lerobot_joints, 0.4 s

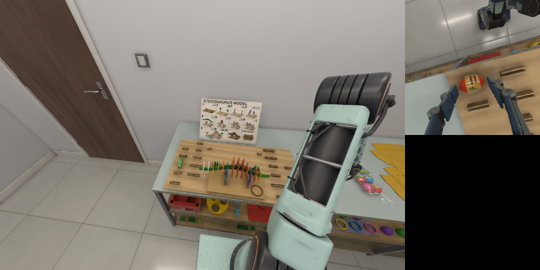R joints 20 44 -31 112 41 34 102, 346 -323 50, 1 -1 -100, 2 100 -1, 68. Torso joints 353. Base. Camera 2 145 735, 73 9 -68, 12 -99 0
{"j1.pos": 20.3, "j2.pos": 44.5, "j3.pos": -31.2, "j4.pos": 112.5, "j5.pos": 40.5, "j6.pos": 33.8, "j7.pos": 102.1, "grip.pos": 50, "t1.pos": 353.0, "forward.pos": 0.0, "left.pos": 0.0, "turn_left.pos": 0.0}

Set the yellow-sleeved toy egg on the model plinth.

{"j1.pos": 20.4, "j2.pos": 44.5, "j3.pos": -31.1, "j4.pos": 112.5, "j5.pos": 40.6, "j6.pos": 33.7, "j7.pos": 102.0, "grip.pos": 37, "t1.pos": 353.0, "forward.pos": 0.0, "left.pos": -0.1, "turn_left.pos": 0.0}
